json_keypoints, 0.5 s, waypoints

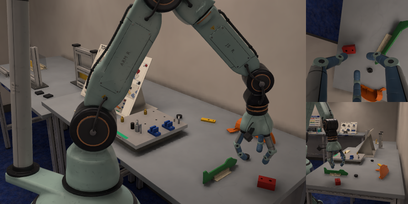R 243 -394 108, 9 -11 -99, 60 80 -3, 54, tips 0 -35 146, 31 17 146, -30 17 146. Base. Camera -623 -450 612, 84 39 -38, 43 -90 1
{"arm": {"points": [231.8, -381.2, 226.6, 220.7, -423.7, 109.0, 264.6, -364.5, 106.6], "thumb": [0.0, -34.6, 146.2], "index": [30.6, 17.2, 146.4], "middle": [-30.1, 17.4, 146.1]}, "base": [0.0, 0.0, 0.000]}

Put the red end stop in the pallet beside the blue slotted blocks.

{"arm": {"points": [249.0, -447.8, 185.0, 249.3, -484.6, 65.0, 249.1, -410.6, 65.0], "thumb": [0.0, -34.4, 145.7], "index": [31.4, 17.9, 146.1], "middle": [-30.4, 17.6, 146.2]}, "base": [0.2, 0.2, 0.000]}
